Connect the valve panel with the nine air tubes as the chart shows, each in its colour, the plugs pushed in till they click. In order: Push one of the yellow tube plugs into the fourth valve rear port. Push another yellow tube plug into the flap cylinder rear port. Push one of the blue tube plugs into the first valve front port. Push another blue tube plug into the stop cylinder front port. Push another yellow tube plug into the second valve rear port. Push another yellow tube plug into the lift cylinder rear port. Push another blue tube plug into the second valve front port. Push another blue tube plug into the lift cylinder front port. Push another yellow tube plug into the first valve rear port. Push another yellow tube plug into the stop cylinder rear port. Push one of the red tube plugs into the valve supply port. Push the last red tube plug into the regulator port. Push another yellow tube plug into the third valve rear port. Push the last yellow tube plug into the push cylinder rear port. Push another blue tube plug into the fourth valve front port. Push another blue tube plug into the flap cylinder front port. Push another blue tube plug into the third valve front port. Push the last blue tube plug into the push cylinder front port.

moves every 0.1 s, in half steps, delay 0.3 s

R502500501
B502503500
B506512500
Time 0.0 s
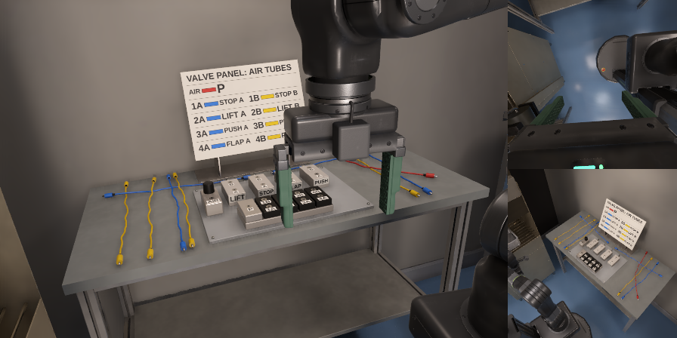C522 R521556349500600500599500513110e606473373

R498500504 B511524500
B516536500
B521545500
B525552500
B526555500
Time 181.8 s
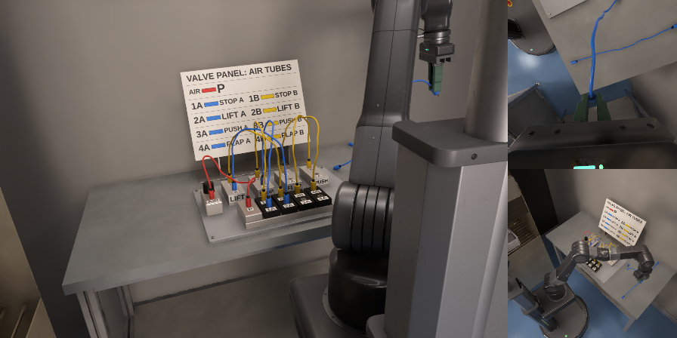C522 R623558518506600501502498600014e568491443

R400534431504524529500
R398542436504524529500
R395548446505524527500
R394550452508522526500
R392554458509520524500
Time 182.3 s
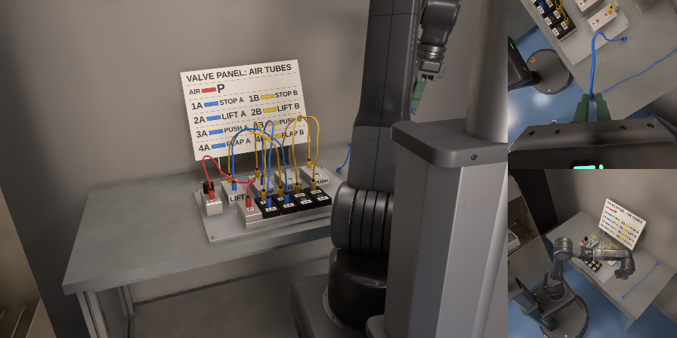C522 R599565497477597507524499597014e560480423

R393558460508520521500
R395566466508520519500
R396570471509520518500
R401574475509520518500
R406576480508518515500
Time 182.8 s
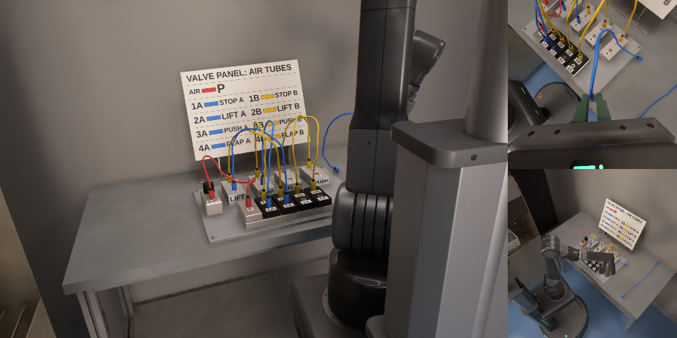C522 R570580485459589520543499590014e552475409

R417578489506514512500
R428576497505510509500
R450564503505506504500
R469548505
R482530505502500501500
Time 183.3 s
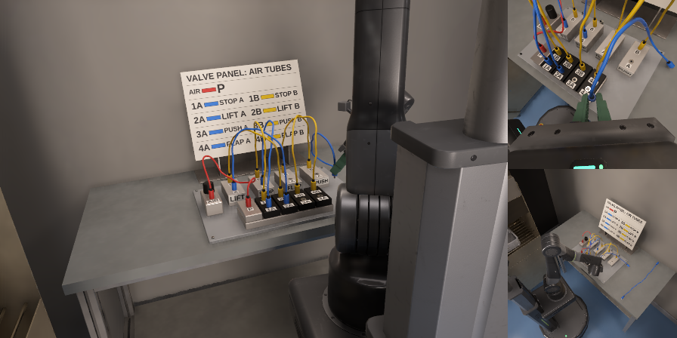C522 R545601481452581533557500582014e549475411

R491514505
hold
hold
hold
hold
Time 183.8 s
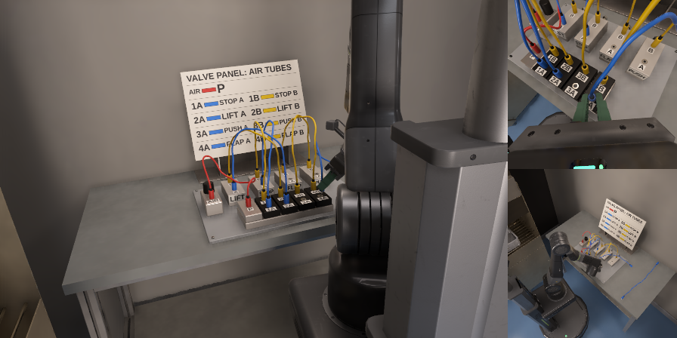C522 R538610482451580536559499581014e550478422

hold
R502500501
hold
R500500500
hold
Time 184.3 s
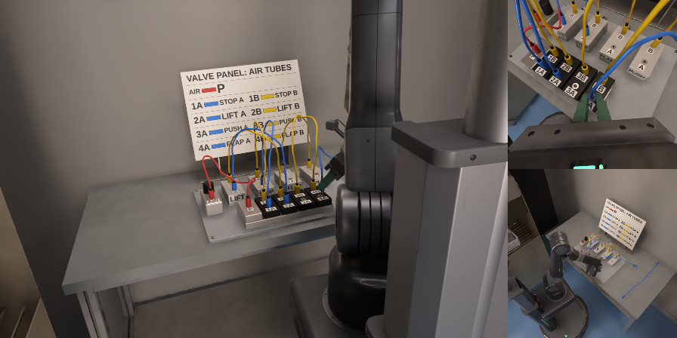C522 R539610482451580536559499581014e550478422

hold
hold
R496502498
R494506499
R494508499
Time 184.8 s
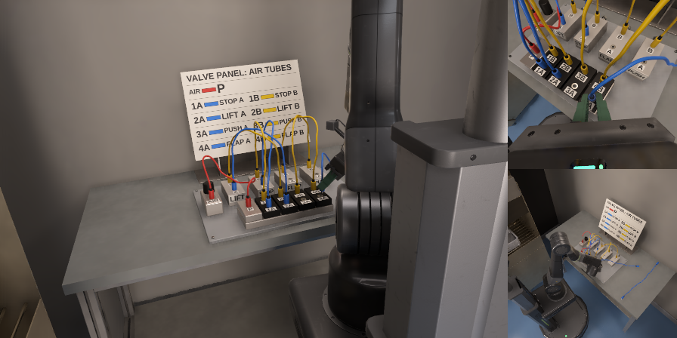C522 R539610482451580536559499581014e550479423

R496508500
R495506502
R494504504
R495506502
R496512500
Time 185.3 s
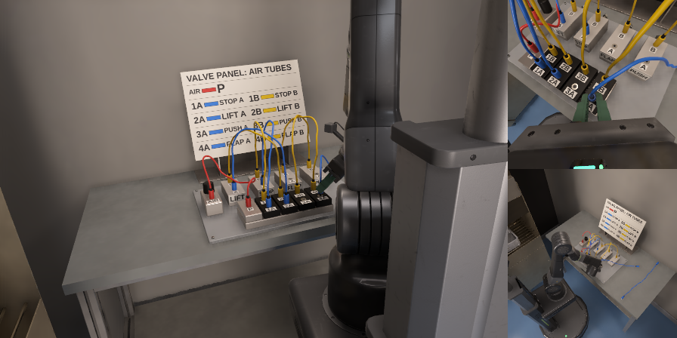C522 R538612482452580536559499581014e550479424

R498520499499500502500
R498524499
R498522499
R499514497
R499508497
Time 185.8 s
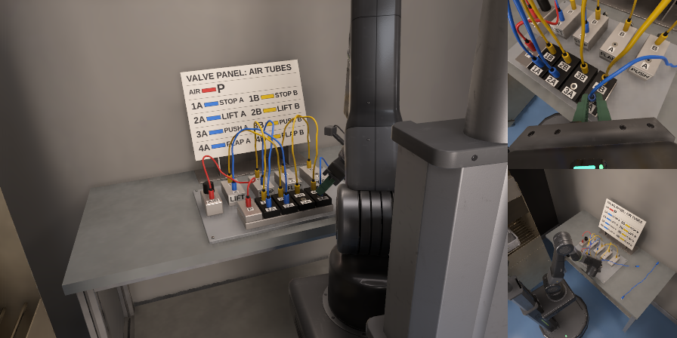C522 R537614483451579536559500581014e551480427

R499500497
hold
hold
hold
hold
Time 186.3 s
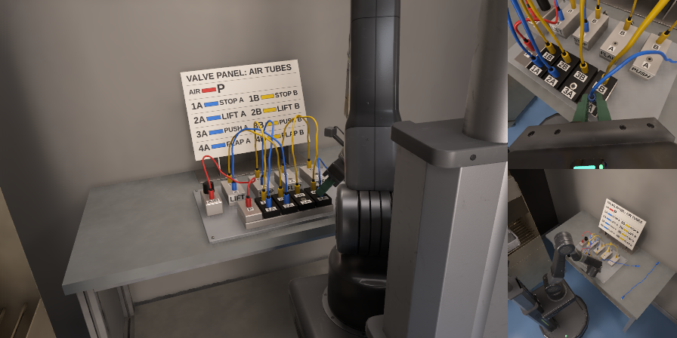C522 R537615483451580536559500581014e551481428

R499498497500500500518
hold
hold
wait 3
R501496498
R504490495
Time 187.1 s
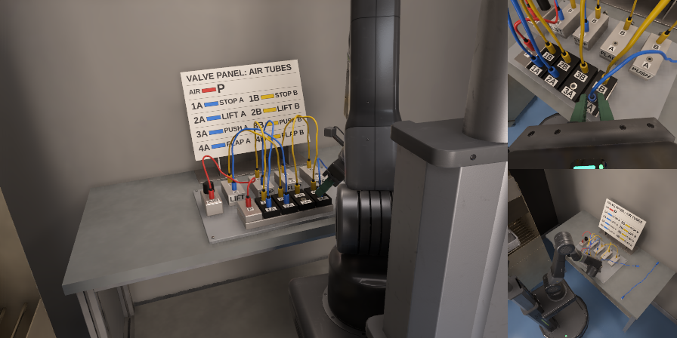C522 R537615483451580536559500581030e551481428

R516474490499500497500
R532450484497496496500
R544438486496488494500
R556444498494478488500
R565460517489470481500
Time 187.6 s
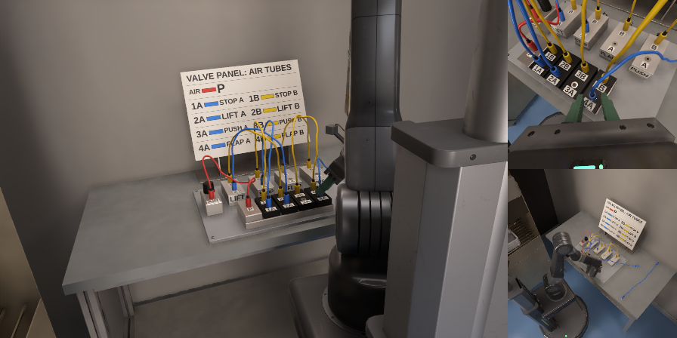C522 R539612482452580536559500581032e551479424

R571478542486462473500
R572492567488454465500
R569500588488452461500
R564502603491452458500
R562506611495450455500
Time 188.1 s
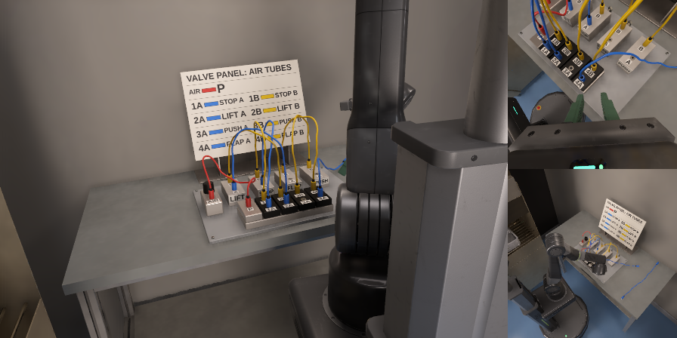C522 R555599484457588519539499592032e551477418

R558510616500450453500
R551514621504450453500
R547518624510450456500
R548522627513450458500
R548524629517448459500
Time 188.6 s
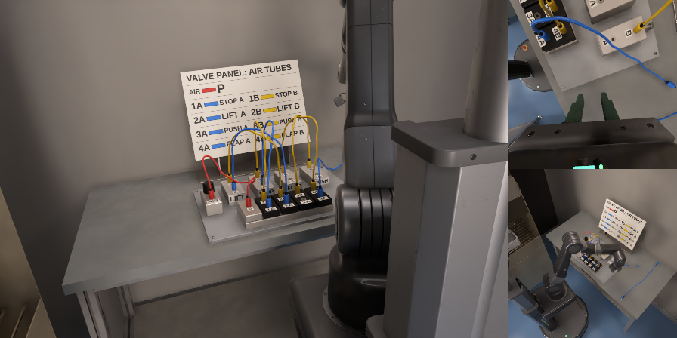C522 R573600512491600499494500600032e551487441

R541530632521448461500
R530532627524450463500
R516528616524452467500
R494520597524458472500
R468510573524466478500
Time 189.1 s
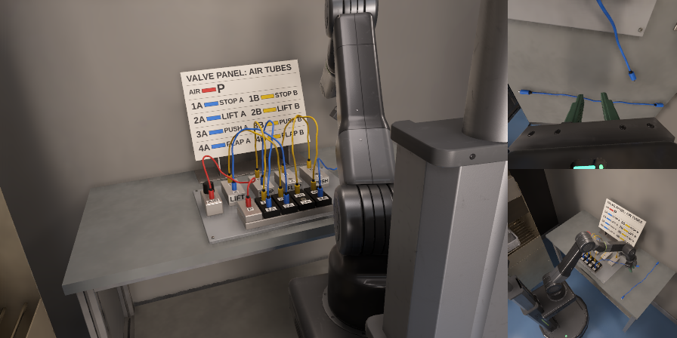C522 R586605546526595515450500586032e549501461

R448510549521474483500
R443520526517482488500
R452532513510488494500
R469534505506492496500
R487530500
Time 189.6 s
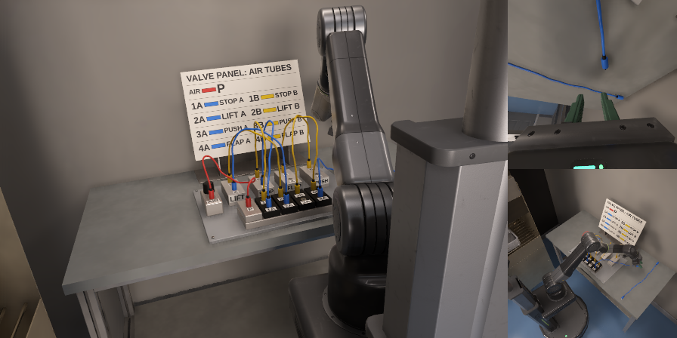C522 R583610570538582544424500564032e546510470

R495520497
R496508498
R499502497
hold
hold
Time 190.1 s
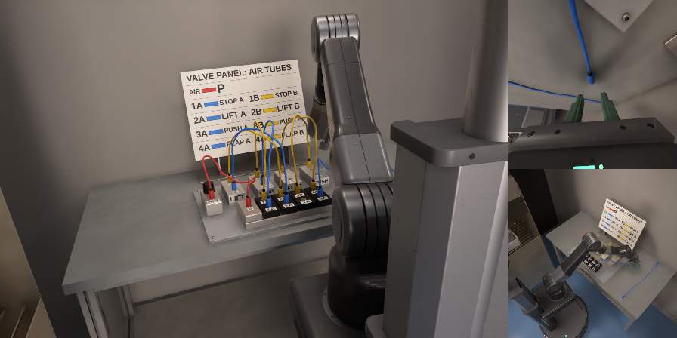C522 R575618572538578550420500560032e544514473

hold
R498506495501508498500
R497514492504514497500
R495522491504514497500
R495524491503512499500
R496526494
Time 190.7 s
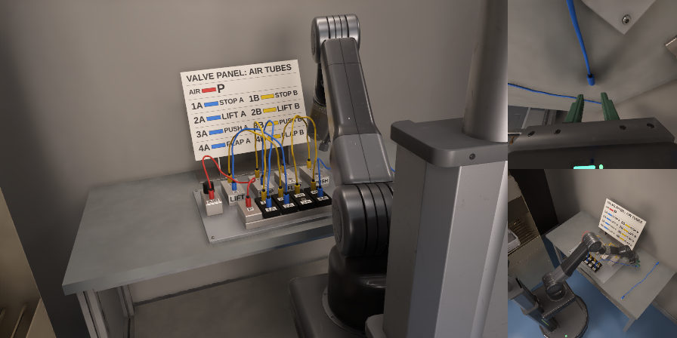C522 R575619571539577550421500562032e544514473

R497526496
R499520497
R499510497
hold
hold
